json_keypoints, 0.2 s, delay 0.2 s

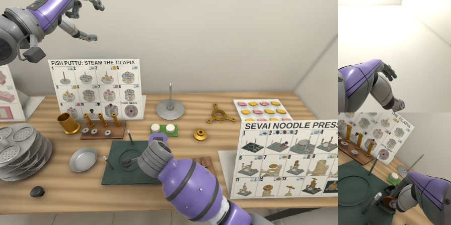R 379 49 75, 5 0 -100, 100 2 5, 0, tips 15 39 124, 23 52 126, 6 53 125, -10 43 56. L 548 197 482, 71 -41 -58, -49 30 -82, 61, tips 15 -9 124, 23 -85 125, 6 -85 125, -10 -40 66. Base. Head 0 48. Camera 99 0 620, 67 0 -74, 0 -100 0
{"right": {"points": [373.0, 49.3, 195.0, 368.5, 49.3, 74.7, 388.5, 49.6, 75.6], "thumb": [14.8, 39.0, 124.0], "index": [23.4, 52.4, 125.8], "middle": [6.2, 52.9, 125.1], "ring": [-10.1, 42.6, 55.8]}, "left": {"points": [463.4, 247.0, 551.5, 528.1, 209.3, 449.5, 568.0, 185.4, 515.4], "thumb": [15.0, -9.0, 124.3], "index": [23.3, -84.5, 125.5], "middle": [6.3, -84.8, 125.1], "ring": [-10.4, -39.7, 65.7]}, "base": [0.0, 0.0, 0.000], "head": [-0.001, 0.838]}

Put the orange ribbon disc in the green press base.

{"right": {"points": [372.8, 49.1, 183.7, 368.3, 49.0, 63.4, 388.3, 49.4, 64.3], "thumb": [17.2, 57.6, 116.3], "index": [20.6, 41.2, 120.8], "middle": [5.1, 43.3, 120.0]}, "left": {"points": [463.4, 246.9, 551.6, 528.2, 209.1, 449.8, 567.8, 185.4, 515.3], "thumb": [14.9, -9.3, 124.3], "index": [23.1, -85.1, 125.5], "middle": [6.4, -84.6, 125.1], "ring": [-10.4, -40.4, 65.2]}, "head": [-0.001, 0.837]}
